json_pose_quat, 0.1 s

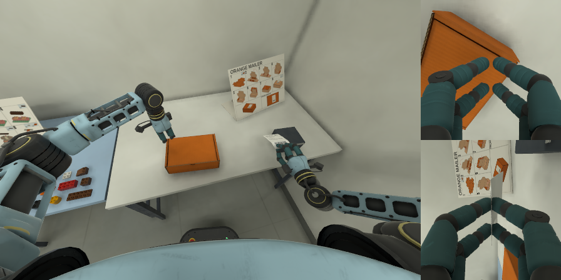R 428 -329 165, 98 7 -19, -19 -1 -98, 0, tips 19 -4 130, 19 6 131, -19 6 130, -19 -4 130. L 522 164 150, 0 0 -100, 83 55 0, 3, tips 19 10 131, 19 -10 131, -19 -10 131, -19 10 131. Base. Head -4 54. Camera 126 -6 654, 59 -4 -81, -7 -100 0
{"right": {"position": [0.428, -0.329, 0.165], "rotation": [0.467, -0.562, 0.527, -0.434], "gripper": 0.000, "thumb": [0.019, -0.004, 0.130], "index": [0.019, 0.006, 0.131], "middle": [-0.019, 0.006, 0.130], "ring": [-0.019, -0.004, 0.130]}, "left": {"position": [0.522, 0.164, 0.150], "rotation": [0.002, -0.473, -0.881, 0.000], "gripper": 0.003, "thumb": [0.019, 0.010, 0.131], "index": [0.019, -0.010, 0.131], "middle": [-0.019, -0.010, 0.131], "ring": [-0.019, 0.010, 0.131]}, "base": [0.000, 0.000, 0.000], "head": [-0.070, 0.937]}

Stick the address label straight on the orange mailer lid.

{"right": {"position": [0.437, -0.259, 0.173], "rotation": [0.453, -0.577, 0.536, -0.418], "thumb": [0.019, 0.016, 0.117], "index": [0.019, -0.026, 0.106], "middle": [-0.019, -0.025, 0.108], "ring": [-0.019, 0.026, 0.108]}, "left": {"position": [0.522, 0.165, 0.150]}}
